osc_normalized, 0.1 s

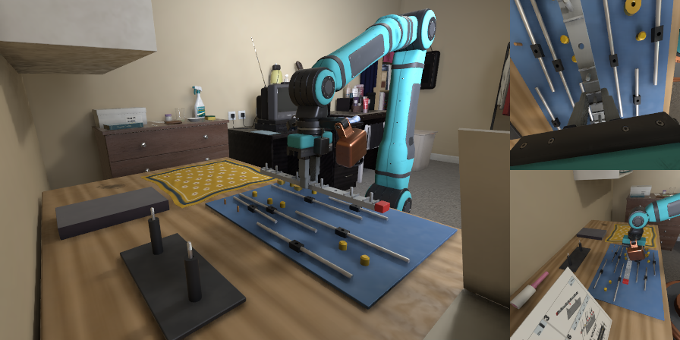R 531 -92 88, 1 0 -100, -97 25 -1, 24. Base. Camera 1112 200 303, -75 -60 -27, -62 79 -3

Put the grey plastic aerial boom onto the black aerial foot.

[0.093, -0.021, 0.050, 0.000, 0.000, 0.000, 1.00, 0.000, 0.000, 0.000]
